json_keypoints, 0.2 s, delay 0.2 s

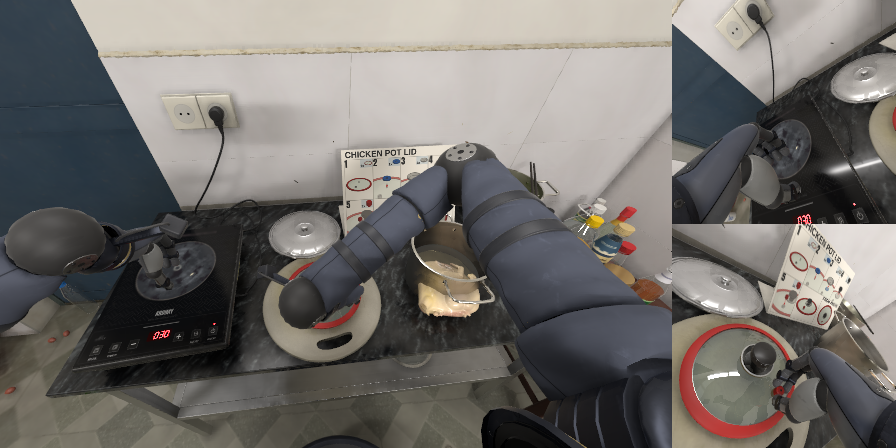R 412 -118 51, 4 -4 -100, 64 -77 5, 8, tips 15 34 124, 26 57 126, 7 57 125, -10 43 55, -22 42 51. L 504 187 182, 0 0 -100, -100 -2 0, 40, tips 15 -19 125, 21 -73 126, 4 -74 125, -12 -74 122, -27 -75 109. Base. Head -18 43. Camera 129 -25 578, 70 -23 -68, -31 -95 0
{"right": {"points": [408.0, -113.8, 170.7, 403.7, -107.7, 50.1, 421.2, -128.8, 51.6], "thumb": [15.3, 34.3, 124.4], "index": [25.6, 57.0, 126.1], "middle": [6.6, 56.6, 124.8], "ring": [-9.9, 43.2, 55.5], "little": [-21.7, 41.8, 50.8]}, "left": {"points": [504.0, 187.6, 301.7, 473.8, 186.5, 181.8, 533.6, 187.6, 181.6], "thumb": [14.6, -18.7, 124.7], "index": [20.8, -73.5, 125.6], "middle": [4.4, -73.6, 125.4], "ring": [-12.5, -73.8, 121.7], "little": [-27.4, -74.7, 109.1]}, "base": [0.0, 0.0, 0.000], "head": [-0.314, 0.751]}

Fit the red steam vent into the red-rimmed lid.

{"right": {"points": [407.7, -114.2, 197.2, 396.0, -99.8, 76.1, 428.3, -137.3, 78.7], "thumb": [15.3, 24.1, 124.4], "index": [24.7, 69.8, 125.1], "middle": [6.7, 68.6, 124.9], "ring": [-9.9, 41.2, 59.5], "little": [-21.7, 40.3, 54.3]}, "left": {"points": [586.9, 147.1, 299.1, 562.1, 141.1, 179.1, 611.4, 153.3, 179.1], "thumb": [15.2, -24.5, 123.2], "index": [20.8, -66.4, 125.1], "middle": [4.4, -68.4, 124.9], "ring": [-12.5, -69.4, 121.7], "little": [-27.4, -71.0, 109.2]}, "base": [0.2, 0.0, 0.000]}
